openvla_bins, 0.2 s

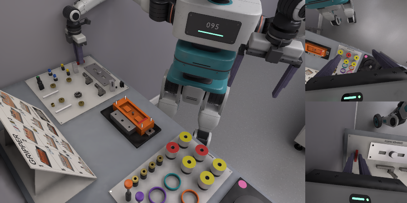R -398 -227 1222, -8 70 71, 67 56 -48, 19. L 314 -45 701, -8 70 71, 95 26 -15, 128. Base. Camera 1613, 8 -70 -71

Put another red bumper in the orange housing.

128 128 128 128 128 128 0 128 128 128 128 128 128 255 128 128 128
